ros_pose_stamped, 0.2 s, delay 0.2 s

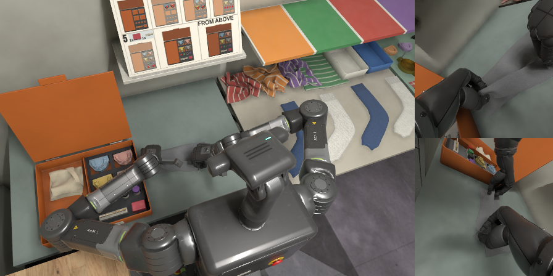R 353 -2 817, 1 2 -100, 50 86 2, 0, tips 15 39 123, 16 54 124, 6 45 63, -10 43 56, -22 42 51. L 419 156 820, 0 0 -100, -96 28 0, 1, tips 16 -41 123, 21 -56 125, 4 -56 125, -13 -52 122, -28 -54 109. Base. Camera -114 215 1901, 46 -23 -86, -34 -94 7
right_pose: {position: {x: 0.3529, y: -0.0021, z: 0.8166}, orientation: {x: 0.260, y: 0.966, z: 0.012, w: 0.003}}
right_gripper: {position: 0.0000}
right_thumb: {thumb_x: 0.0155, thumb_y: 0.0391, thumb_z: 0.1231}
right_index: {index_x: 0.0165, index_y: 0.0540, index_z: 0.1243}
right_middle: {middle_x: 0.0064, middle_y: 0.0446, middle_z: 0.0631}
right_ring: {ring_x: -0.0104, ring_y: 0.0425, ring_z: 0.0559}
right_little: {little_x: -0.0218, little_y: 0.0417, little_z: 0.0508}
left_pose: {position: {x: 0.4192, y: 0.1557, z: 0.8203}, orientation: {x: -0.601, y: 0.800, z: -0.001, w: 0.000}}
left_gripper: {position: 0.0008}
left_thumb: {thumb_x: 0.0160, thumb_y: -0.0407, thumb_z: 0.1230}
left_index: {index_x: 0.0212, index_y: -0.0564, index_z: 0.1250}
left_middle: {middle_x: 0.0038, middle_y: -0.0565, middle_z: 0.1246}
left_ring: {ring_x: -0.0127, ring_y: -0.0518, ring_z: 0.1216}
left_little: {little_x: -0.0278, little_y: -0.0540, little_z: 0.1091}
base: {forward: 0.0000, left: 0.0000, turn_left: 0.000}

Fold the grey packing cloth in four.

right_pose: {position: {x: 0.3550, y: -0.0030, z: 0.8233}, orientation: {x: 0.259, y: 0.966, z: 0.013, w: 0.003}}
right_gripper: {position: 0.0006}
right_thumb: {thumb_x: 0.0157, thumb_y: 0.0454, thumb_z: 0.1209}
right_index: {index_x: 0.0174, index_y: 0.0483, index_z: 0.1223}
right_middle: {middle_x: 0.0064, middle_y: 0.0447, middle_z: 0.0631}
right_ring: {ring_x: -0.0106, ring_y: 0.0428, ring_z: 0.0558}
right_little: {little_x: -0.0213, little_y: 0.0415, little_z: 0.0510}
left_pose: {position: {x: 0.4215, y: 0.1563, z: 0.8264}, orientation: {x: -0.601, y: 0.799, z: -0.001, w: 0.001}}
left_gripper: {position: 0.0004}
left_thumb: {thumb_x: 0.0159, thumb_y: -0.0452, thumb_z: 0.1216}
left_index: {index_x: 0.0202, index_y: -0.0513, index_z: 0.1230}
left_middle: {middle_x: 0.0038, middle_y: -0.0545, middle_z: 0.1236}
left_ring: {ring_x: -0.0127, ring_y: -0.0523, ring_z: 0.1216}
left_little: {little_x: -0.0278, little_y: -0.0530, little_z: 0.1091}
base: {forward: 0.0001, left: 0.0000, turn_left: 0.000}
